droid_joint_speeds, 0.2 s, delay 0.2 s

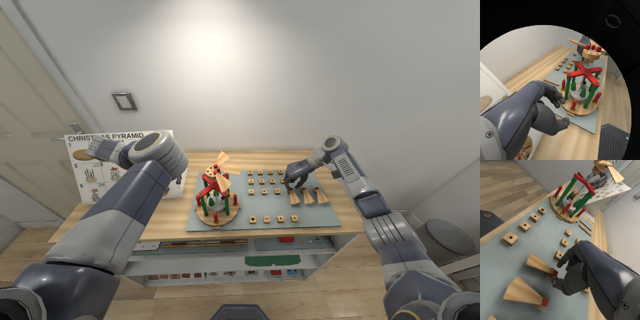R joints 34 62 -51 50 81 -95 -86, 563 -228 58, 0 0 -100, -5 100 0, 11, tips 15 28 124, 15 65 125, 6 44 75, -10 40 66, -21 39 59. L joints -3 92 108 64 -69 -116 -87, 497 255 152, -43 -44 -79, -72 70 0, 28, tips 15 -25 125, 24 -69 125, 7 -68 126, -10 -40 66, -22 -39 60. Torso joints 629. Base. Camera 119 0 617, 74 1 -67, 1 -100 0

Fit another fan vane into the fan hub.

[-0.02, 0.00, 0.00, -0.01, 0.00, 0.01, 0.01, 0.89, 0.000, 0.000, 0.000, 0.000, 0.000, 0.000, 0.000, 0.000, 0.000, 0.000, 0.000, 0.000, 0.000, 0.000, 0.000, 0.00, 0.00, 0.00, 0.00, 0.00, 0.00, 0.00, 0.70, 0.000, 0.000, 0.000, 0.000, 0.000, 0.000, 0.000, 0.000, 0.000, 0.000, 0.000, 0.000, 0.000, 0.000, 0.000, 0.000, 0.000, 0.000, 0.00]
